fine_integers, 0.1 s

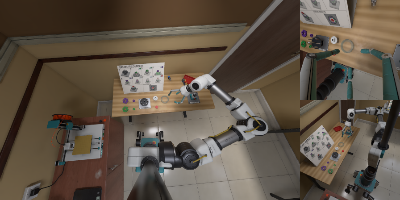R 493 -214 923, 9 33 -94, -24 -91 -34, 80, tips 0 -47 199, 42 24 199, -39 23 199. Base. Camera 140 -8 1754, 36 1 -93, 1 -100 -1
49327,-21411,92269,-27692,3525,-607,8039,0,-4657,19948,4151,2381,19941,-3920,2284,19942,0,0,0

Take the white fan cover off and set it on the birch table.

51512,-28131,91765,-26263,8912,-1744,7094,0,-4157,19948,3751,2181,19941,-3520,1984,19942,-3,7,0
